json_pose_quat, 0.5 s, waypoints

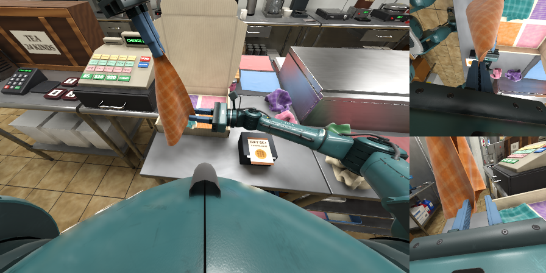R 475 42 151, 13 99 0, 99 -13 -1, 28. L 443 105 375, -9 -33 -94, 96 -27 0, 2. Base. Head 0 52. Camera 104 0 495, 62 0 -79, 0 -100 0
{"right": {"position": [0.475, 0.042, 0.151], "rotation": [0.468, -0.532, -0.466, -0.530], "gripper": 0.028}, "left": {"position": [0.443, 0.105, 0.375], "rotation": [0.104, 0.784, 0.596, -0.139], "gripper": 0.002}, "base": [0.000, 0.000, 0.000], "head": [0.001, 0.908]}

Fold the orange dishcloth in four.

{"right": {"position": [0.476, 0.046, 0.151], "rotation": [0.467, -0.533, -0.465, -0.530]}, "left": {"position": [0.443, 0.106, 0.375], "rotation": [0.105, 0.783, 0.597, -0.139], "gripper": 0.000}, "head": [-0.002, 0.906]}
